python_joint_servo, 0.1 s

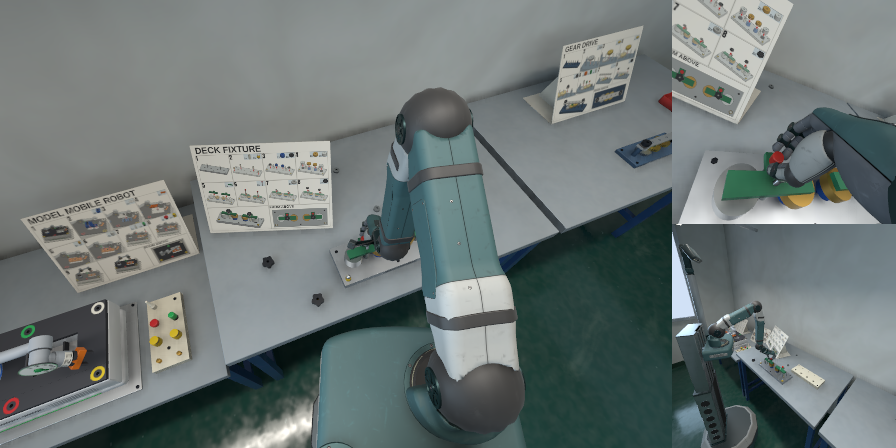R joints -10 57 128 -46 21, 491 102 95, 6 23 -97, 99 -11 3, 16, tips 16 29 124, 25 61 126, 6 59 125. Torso joints 860. Base. Head 2 58. Camera 9 175 947, 53 2 -85, 3 -100 0
arm.servo_j([-0.174, 0.994, 2.237, -0.799, 0.364])
arm.gripper.move(0.016)
arm.move_thumb(0.016, 0.029, 0.124)
arm.move_index(0.025, 0.061, 0.126)
arm.move_middle(0.006, 0.059, 0.125)
torso.move(0.860)
base.move(0.000, 0.000, 0.000)
head.move(0.032, 1.013)

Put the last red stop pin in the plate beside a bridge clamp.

arm.servo_j([-0.174, 0.996, 2.236, -0.799, 0.365])
arm.gripper.move(0.021)
arm.move_thumb(0.017, 0.026, 0.124)
arm.move_index(0.024, 0.063, 0.126)
arm.move_middle(0.006, 0.064, 0.126)
head.move(0.032, 1.011)
